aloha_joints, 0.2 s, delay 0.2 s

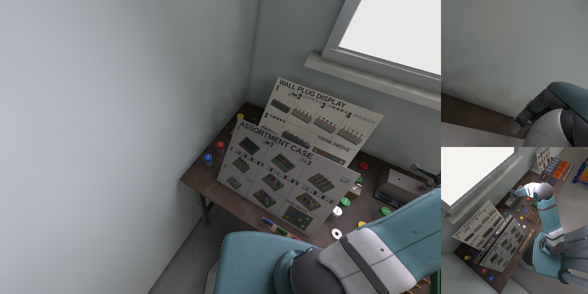R joints 51 45 97 -9 0, 482 -505 105, 11 -13 -99, 61 -77 17, 16, tips 15 26 124, 15 70 126, 7 43 74. Torso joints 648. Base. Camera 9 190 789, 56 12 -82, 21 -98 0
[0.897, 0.779, 1.701, -0.155, 0.001, 0.16, 0.015, 0.026, 0.124, 0.015, 0.070, 0.126, 0.007, 0.043, 0.074, 0.648, 0.000, 0.000, 0.000]

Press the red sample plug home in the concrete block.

[0.879, 0.702, 1.724, -0.078, -0.058, 0.19, 0.015, 0.023, 0.125, 0.015, 0.070, 0.126, 0.007, 0.043, 0.074, 0.648, 0.000, 0.000, 0.001]
